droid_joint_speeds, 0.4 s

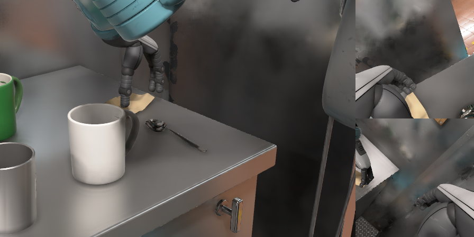R joints 20 -5 -27 130 -14 -115 18, 399 -97 216, 0 0 -100, 100 0 0, 96, tips 15 -12 123, 21 106 124, 4 106 125. L joints 51 25 -59 64 82 -62 -52, 501 120 40, -8 2 -100, -26 97 4, 87, tips 15 4 124, 21 -97 125, 4 -98 125. Torso joints 465. Camera -209 740 400, 65 -65 -40, -70 -71 2

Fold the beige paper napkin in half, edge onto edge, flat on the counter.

[0.00, 0.00, 0.00, 0.00, 0.00, 0.00, 0.00, 0.00, 0.000, 0.000, 0.000, 0.000, 0.000, 0.000, 0.000, 0.000, 0.000, -0.13, -0.01, 0.07, -0.06, 0.04, 0.17, -0.09, 0.10, 0.000, 0.000, 0.000, 0.000, 0.000, 0.000, 0.000, 0.000, 0.000, 0.000]
